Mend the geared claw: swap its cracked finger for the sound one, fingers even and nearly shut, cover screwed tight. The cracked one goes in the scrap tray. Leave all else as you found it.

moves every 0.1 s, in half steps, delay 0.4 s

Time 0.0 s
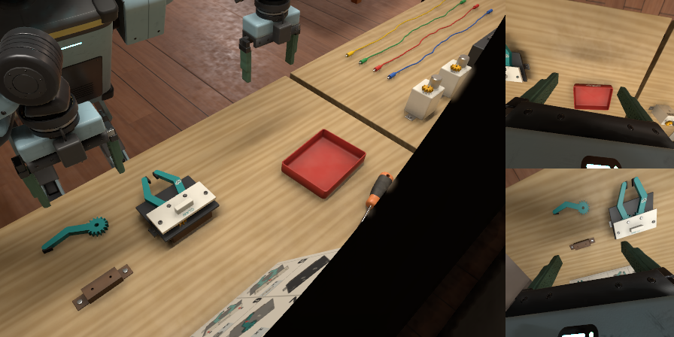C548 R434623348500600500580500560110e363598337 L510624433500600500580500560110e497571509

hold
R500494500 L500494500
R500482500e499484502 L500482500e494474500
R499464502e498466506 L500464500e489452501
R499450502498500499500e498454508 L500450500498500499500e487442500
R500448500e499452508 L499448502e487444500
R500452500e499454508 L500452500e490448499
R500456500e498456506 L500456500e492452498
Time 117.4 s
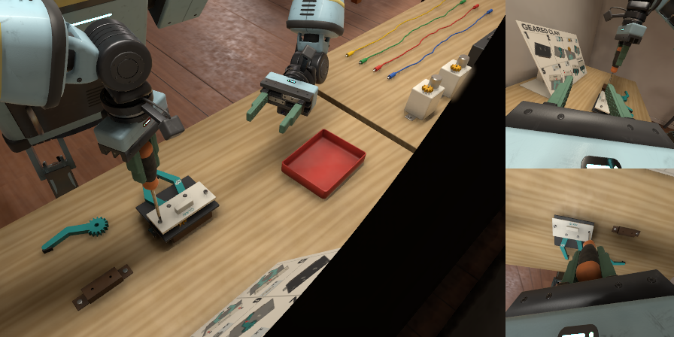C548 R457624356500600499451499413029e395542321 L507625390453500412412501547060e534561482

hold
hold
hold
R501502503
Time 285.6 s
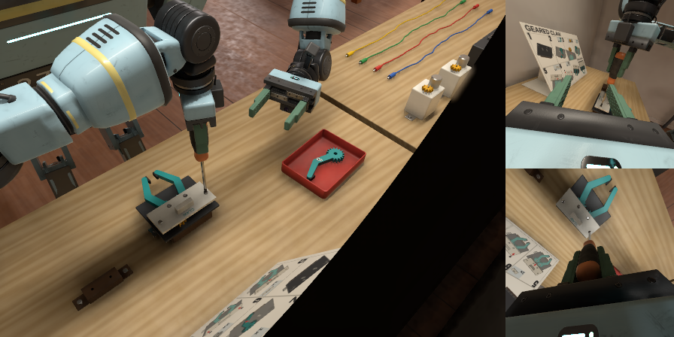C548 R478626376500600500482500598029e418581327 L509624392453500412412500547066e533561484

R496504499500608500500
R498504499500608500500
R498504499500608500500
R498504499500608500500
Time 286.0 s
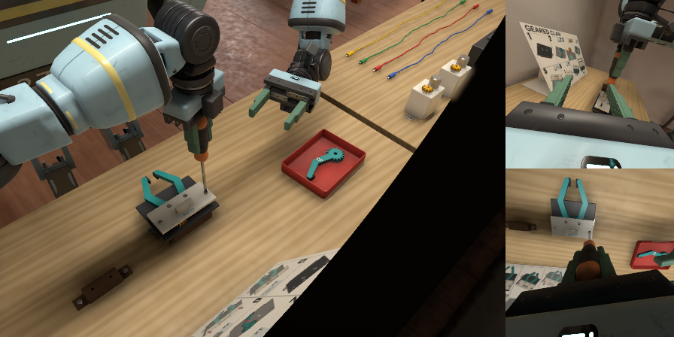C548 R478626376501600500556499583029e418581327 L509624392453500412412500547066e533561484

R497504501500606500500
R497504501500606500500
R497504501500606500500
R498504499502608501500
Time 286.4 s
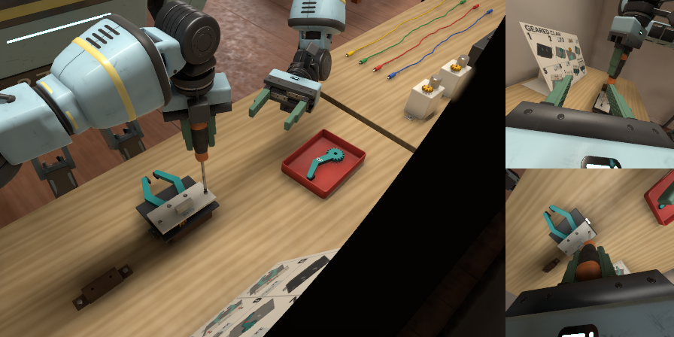C548 R478626376501600500596499528029e418581327 L509624392453500412412500547066e533561484

R498504499502608501500
R497504503500608500500
R497504503500606500500
R497504501502606501500
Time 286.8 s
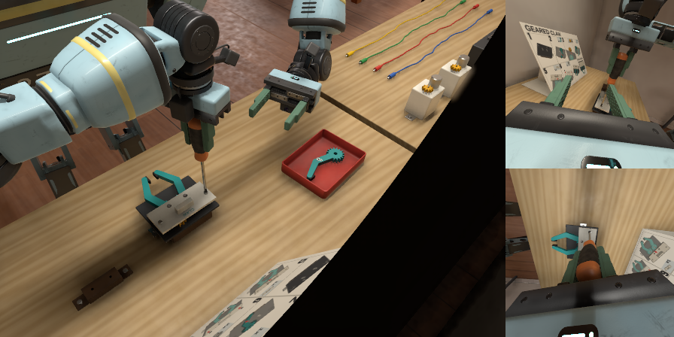C548 R477626376501600499583499444029e418581327 L509624392453500412412500547066e533561484

R499504502502608501500
R502504501501606503500
R502504501501606503500
R499504504500604500500
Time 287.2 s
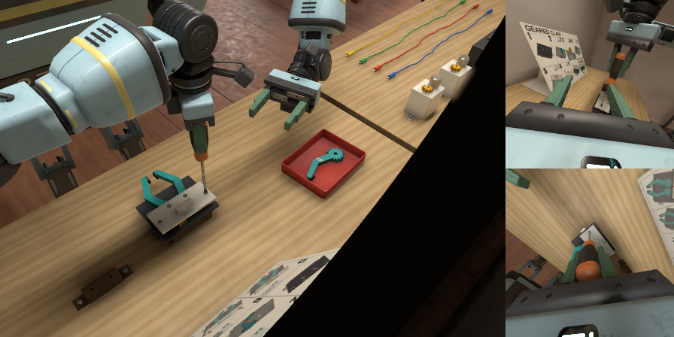C548 R477626376501600499518499402029e418580327 L509624392453500412412500547066e533561484

R499504502500586500500
R499504502500562500500
R500504500502534501500
hold
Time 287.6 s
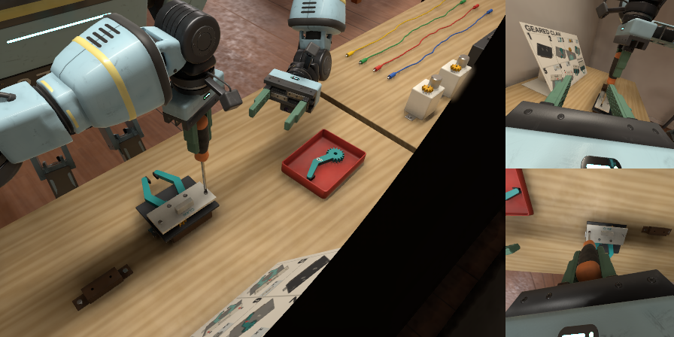C548 R477626376500600499452499412029e418580327 L509624392453500412412500547066e533561484

hold
hold
R499500502
R499494502
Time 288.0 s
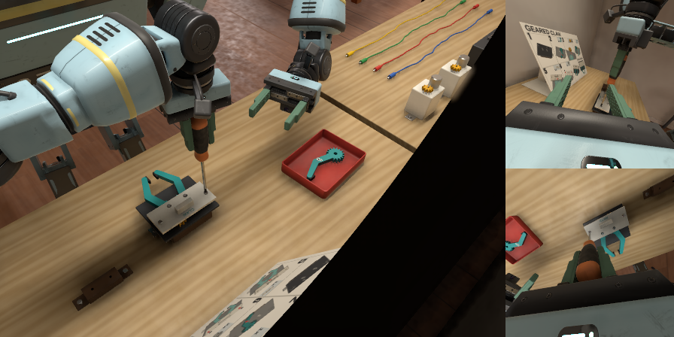C548 R477626376500600499412500452029e418580328 L509624392453500412412500547066e533561484

R499490502
R499488502
hold
R500496500
hold
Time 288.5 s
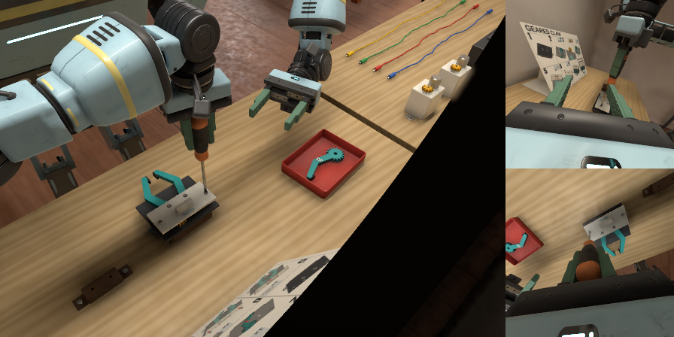C548 R477625376500600500412500453029e418580328 L509624391453500412412500547066e533561484

hold
R500500500500478500500
R498500499500452500500
R499500497500426500500
R501500498500408500500
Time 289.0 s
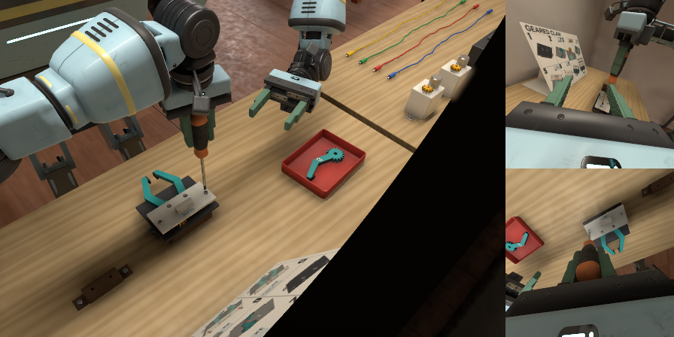C548 R477624376500600500412500453029e418579328 L509624392453500412412500547066e533561484

R501500498500398500500
R501500498500394500500
R501500498500394500500
R501500498500394500500
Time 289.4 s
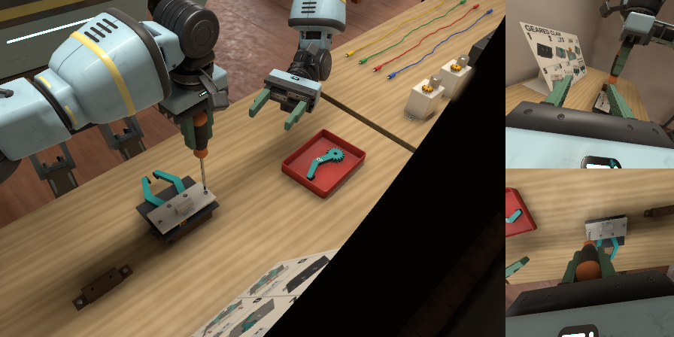C548 R477624376500600500431500427029e418579327 L509624392453500412412500547066e533561484

R501500498500396500500
R501500498500396500500
R501500498500396500500
R501500498500394500500
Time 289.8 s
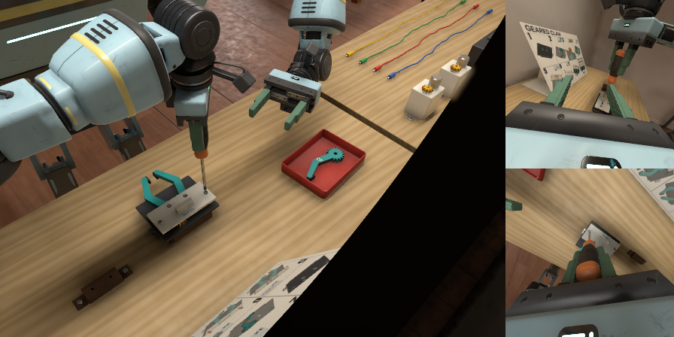C548 R477624376500600499511499401029e418580327 L509624392453500412412500547066e533561484

R500500500500394500500
R500500500500394500500
R500500500500394500500
R501500498500394500500
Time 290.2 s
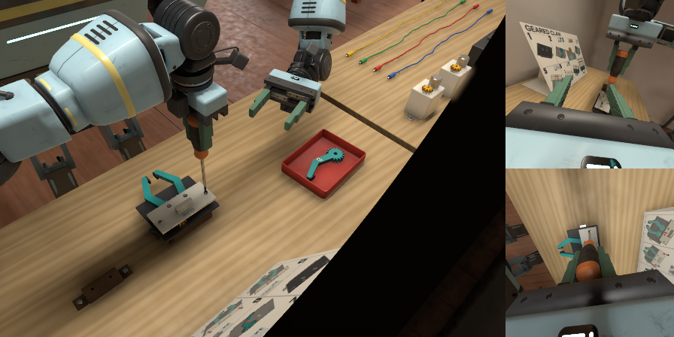C548 R477624376500600500578499437029e418580327 L509624392453500412412500547066e533561484

R500500500500394500500
R504500501499394502500
R503498503499394502500
R499498502500396500500
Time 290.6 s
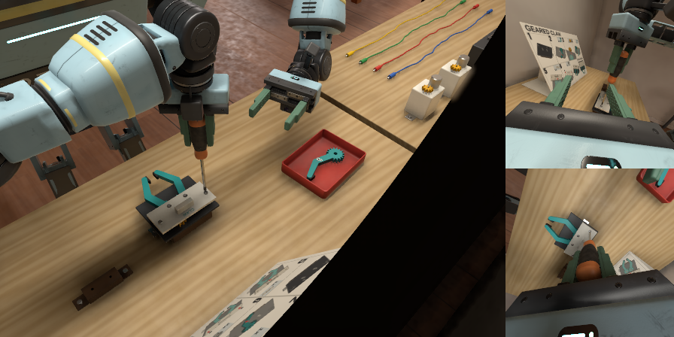C548 R477624376501600500599499511029e418580327 L509624392453500412412500547066e533561484

R500498500500394500500
R501500498500394500500
R499500502500396500500
R499502504500398500500
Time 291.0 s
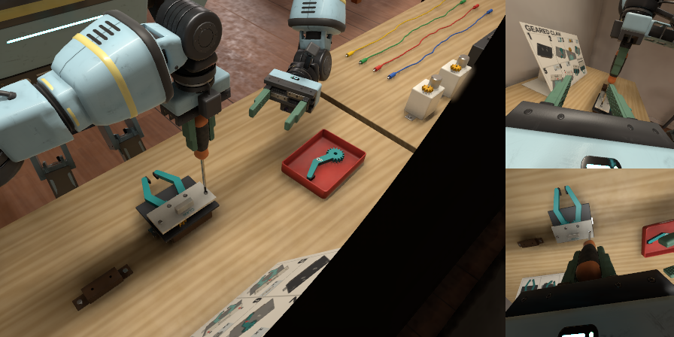C548 R478624376500600500563500578029e418580328 L509624392453500412412500547066e533561484

R501500503500416500500
R502500501500438500500
R500500500500468500500
R500500500500490500500
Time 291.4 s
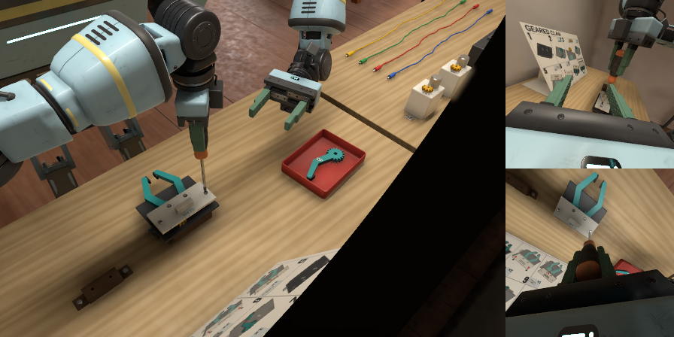C548 R477624376500600500489500599029e418580328 L509624392453500412412500547066e533561484

hold
hold
R500500500
R501502498
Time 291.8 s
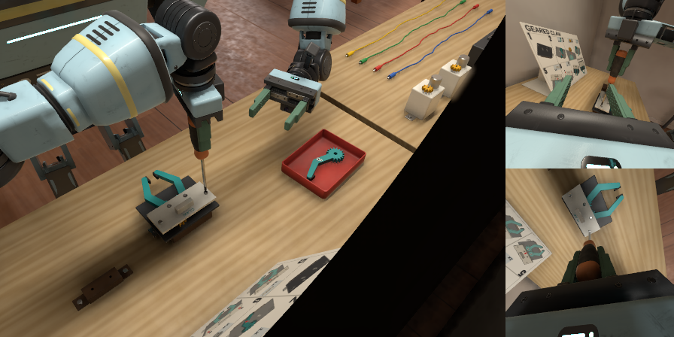C548 R478625376500600500453500588029e418581328 L509624392453500412412500547066e533561484

R498504499
R497506501
R497508501
R500508500
R500506500
R500506500
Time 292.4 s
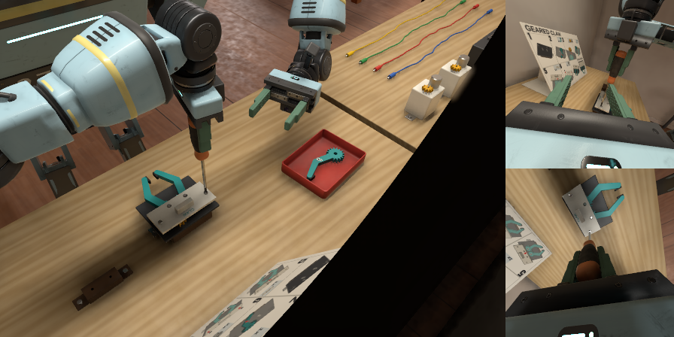C548 R478625376500600500453500588029e418581328 L509624392453500412412500547066e533561484

hold
hold
R502506501499520502500
R502506501499546502500
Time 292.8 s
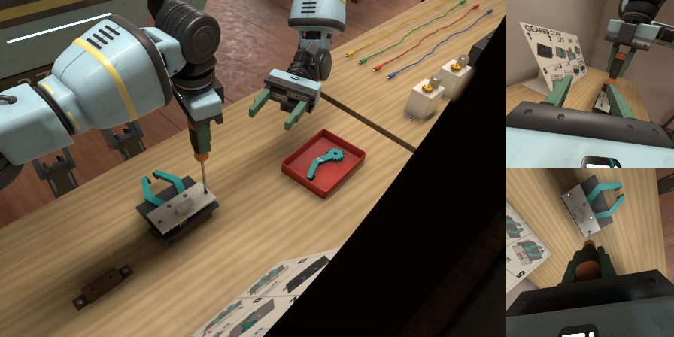C548 R478626376500600500453500588029e418581327 L509624392453500412412500547066e533561484

R500506500500574500500
R500506500500594500500
R500506500500604500500
R500504500500606500500
R498504499500608500500
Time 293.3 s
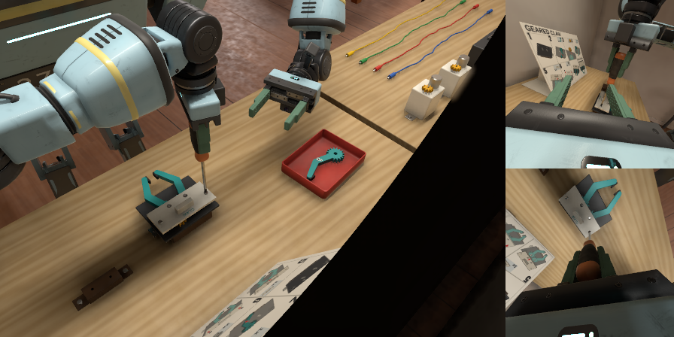C548 R478626376500600500468500595029e419581328 L509624392453500412412500547066e533561484

R496504499501608498500
R494504498501606498500
R497504497502608501500
R501504498501608503500
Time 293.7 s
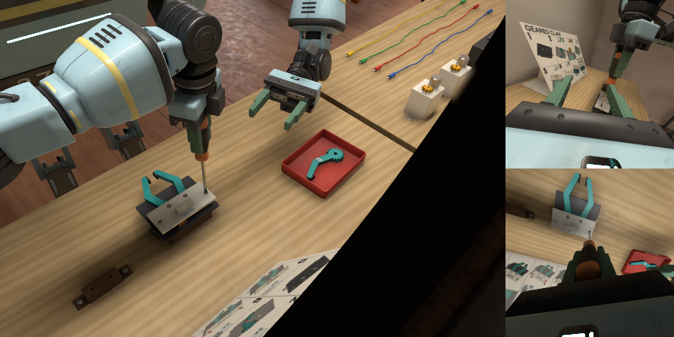C548 R478626376500600500539500592029e419581328 L509624392453500412412500547066e533561484

R501506498501608503500e501510503
R496506499500608500500
R498506499500606500500
R497506501500606500500
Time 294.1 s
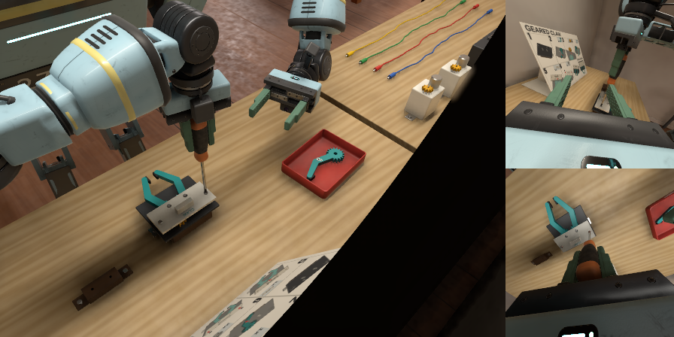C548 R477626376501600500593499537029e418581327 L509624392453500412412500547066e533561484

R499506502499608502500
R501504503499606502500
R499504502500608500500
R499504502500606500500
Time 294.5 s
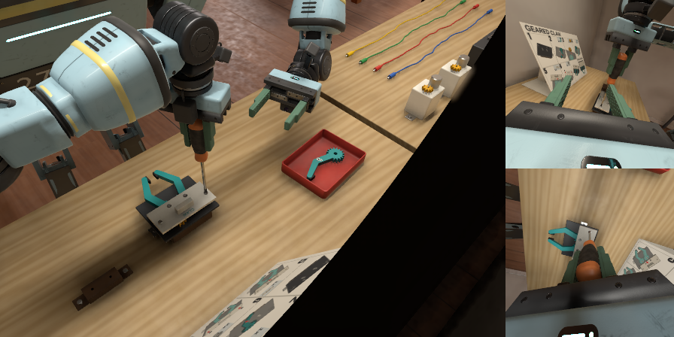C548 R477626376501600500595499470029e418582327 L509624392453500412412500547066e533561484

R501504503500608500500
R501504503500608500500
R497504501501606498500
R497504501501606498500e496490494
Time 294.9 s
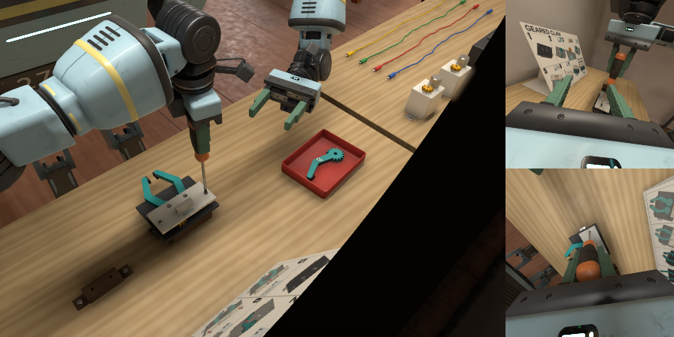C548 R477626376500600499537499407029e418582328 L509624392453500412412500547066e533561484

R501504498502604501500
R501504498502584501500e498488499
R500504500500562500500
R500504500500534500500
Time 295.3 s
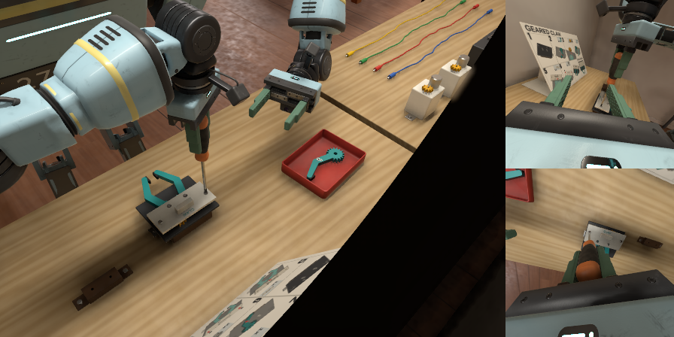C548 R477626376500600499461499408029e418583328 L509624392453500412412500547066e533561484

R502504501499512502500
hold
R500504500500500500500
R498504499
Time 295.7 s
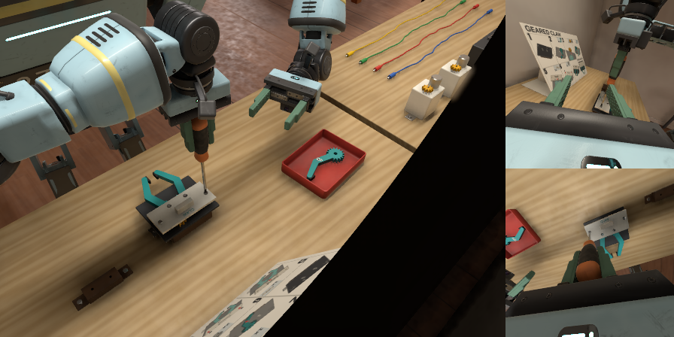C548 R477626376500600500414500448029e418580327 L509624391453500412412500547066e533561484

hold
hold
R501500498
R501494498
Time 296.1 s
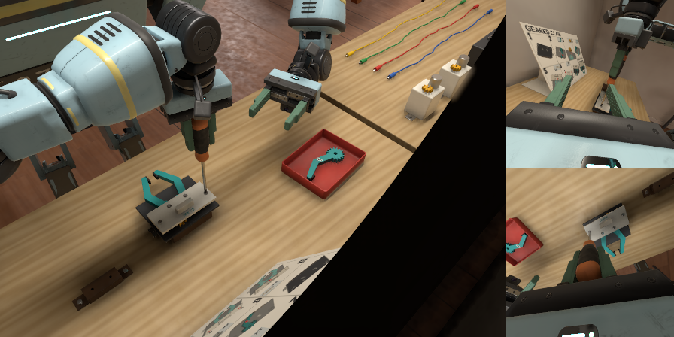C548 R477626376500600499412499453029e418580328 L509624392453500412412500547066e533561484

R500490500
R500490500
R500494500
hold
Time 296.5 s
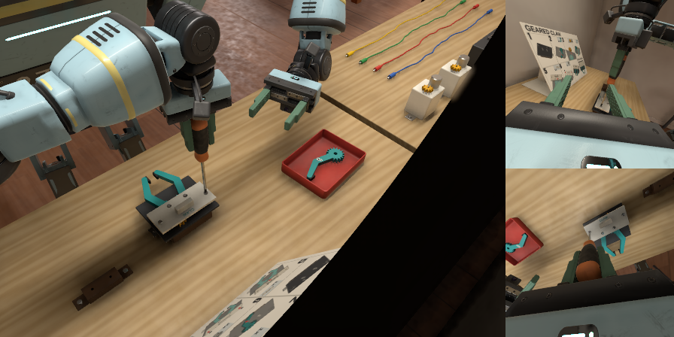C548 R477626376500600500412500453029e418580327 L509624392453500412412500547066e533561484

hold
hold
R499500502500478500500
R497500501500452500500
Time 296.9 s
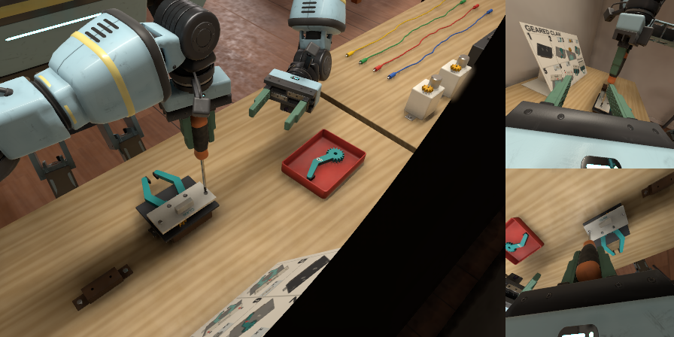C548 R477625376500600500412500453029e418579328 L509624392453500412412500547066e533561484

R498500499500426500500
R498498499500408500500
R498498499500398500500
R498500499500394500500
R499500497500394500500
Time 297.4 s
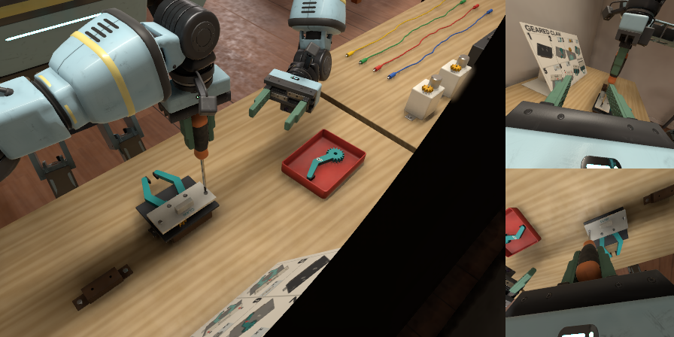C548 R477625376500600500418500443029e418579328 L509624392453500412412500547066e533561484

R501500498500396500500
R501500498500396500500
R501500498500394500500
R501500498500394500500
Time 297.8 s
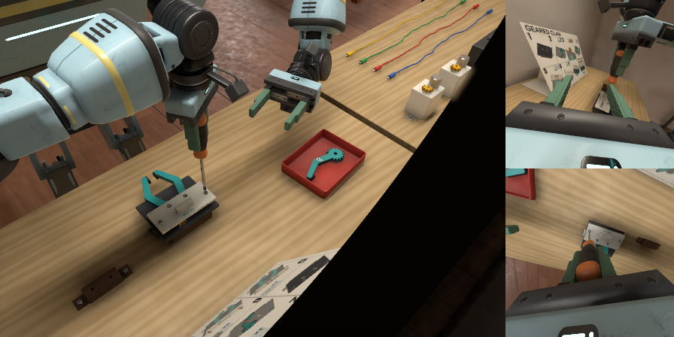C548 R477625376500600499482499402029e418579327 L509624392453500412412500547066e533561484

R501500498500394500500
R501498498500394500500
R500498500500394500500
R502498501500396500500
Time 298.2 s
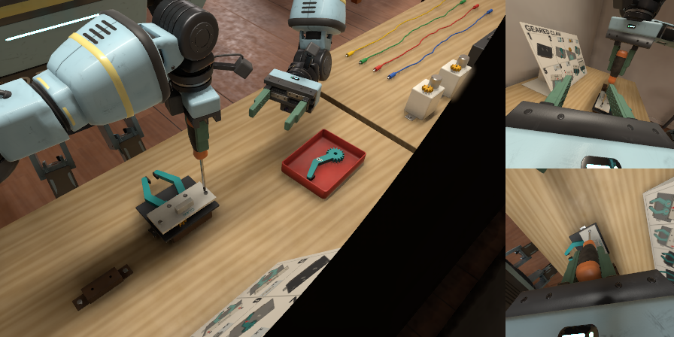C548 R477625376500600500548499412029e418579327 L509624392453500412412500547066e533561484

R502500501500396500500
R502500501500394500500
R504500501499394502500
R504500501499394502500
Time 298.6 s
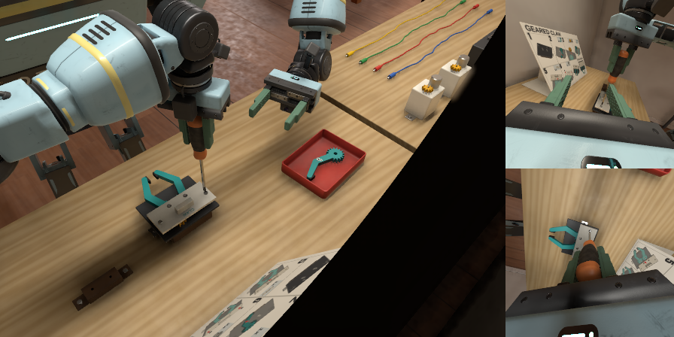C548 R477624375501600500598499482029e417580327 L509624392453500412412500547066e533561484

R502500501500394500500
R501500503500394500500
R499500502500394500500
R500500500500394500500
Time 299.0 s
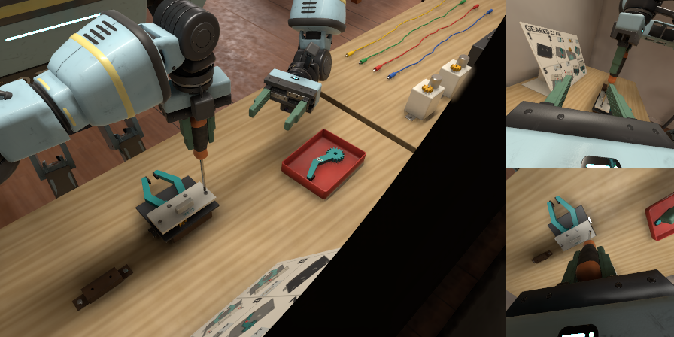C548 R477624376500600500582500557029e418580327 L509624391453500412412500547066e533561484

R500500500500398500500
R500500500500416500500
R497500501500440500500
R498498499500468500500
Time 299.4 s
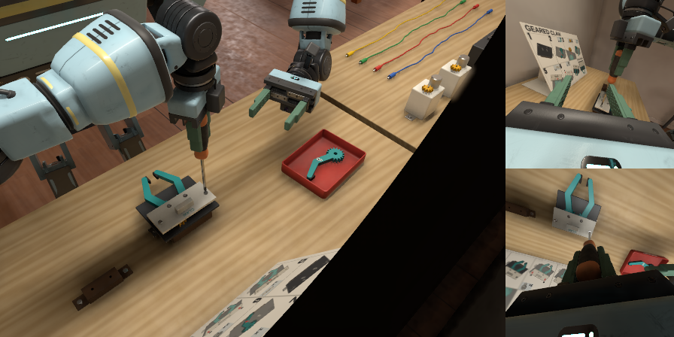C548 R478625376500600500528500596029e418580328 L509624391453500412412500547066e533561484

R500498500
hold
R500500500500500500500
hold
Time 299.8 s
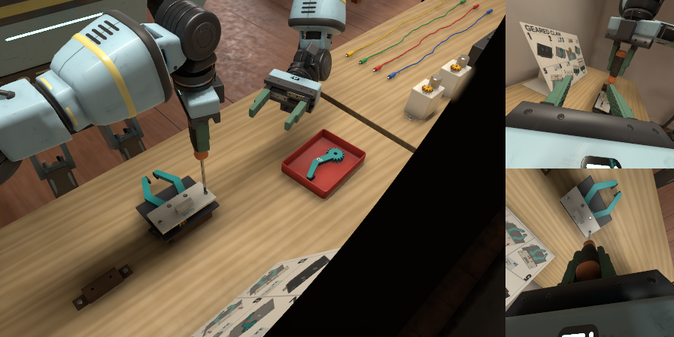C548 R477625376500600500457500590029e418580328 L509624392453500412412500547066e533561484

R500502500
R502502501
R502504501
R502504501
R500506500
R499508502
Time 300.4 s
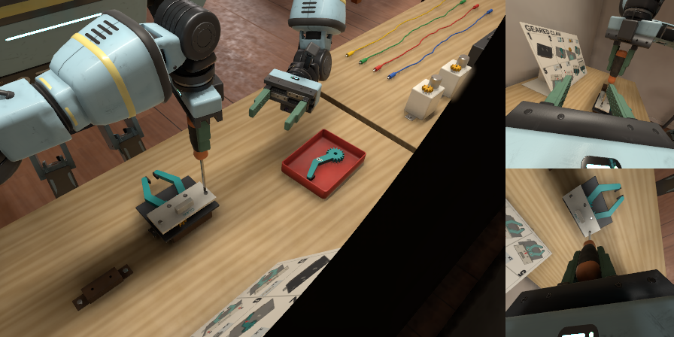C548 R477625376500600500453500588029e418580328 L509624392453500412412500547066e533561484

R499510502
R500508500
R500508500
hold
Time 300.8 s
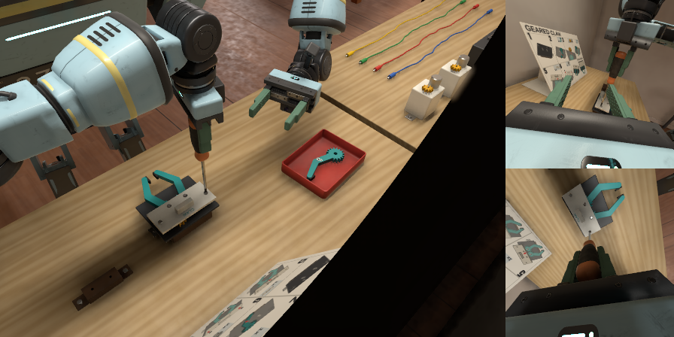C548 R478626376500600500453500588029e418580328 L509624392453500412412500547066e533561484

hold
R500508500500520500500
R500508500500542500500
R500508500500568500500
R501510498500588500500
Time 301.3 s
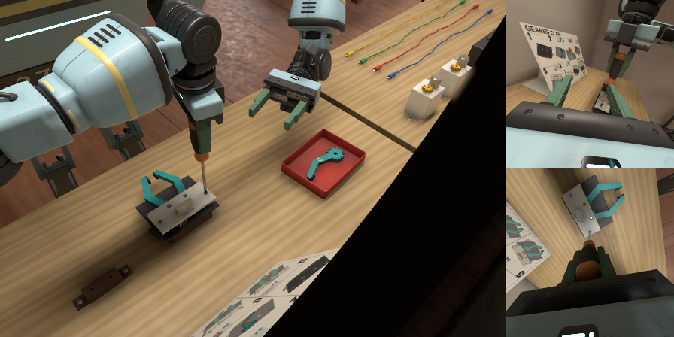C548 R478626376500600500453500588029e418581328 L509624392453500412412500547066e533561484

R501508498500596500500
R501508498500598500500
R501508498500598500500
R497508497501598498500
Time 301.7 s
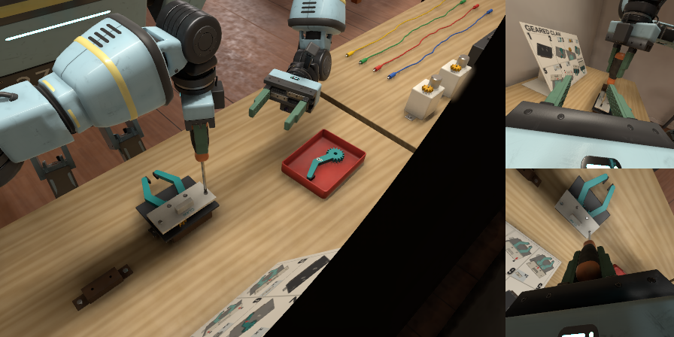C548 R478626376500600500489500599029e418581328 L509624392453500412412500547066e533561484

R497508497501598498500
R498508499500598500500
R498508499500598500500
R500508500500598500500
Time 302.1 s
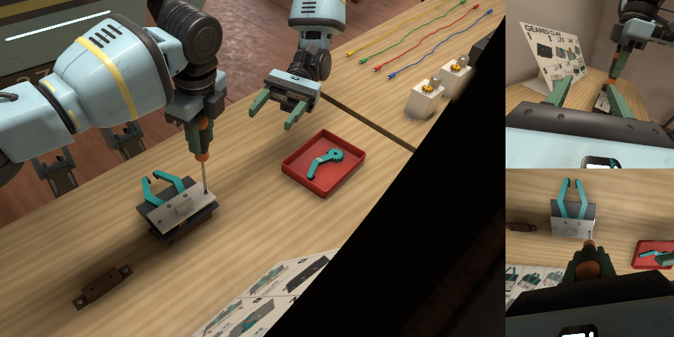C548 R478626376500600500557500582029e418581328 L509624392453500412412500547066e533561484

R501508498502598501500
R499508502500598500500
R499508502500598500500
R499508502500594500500
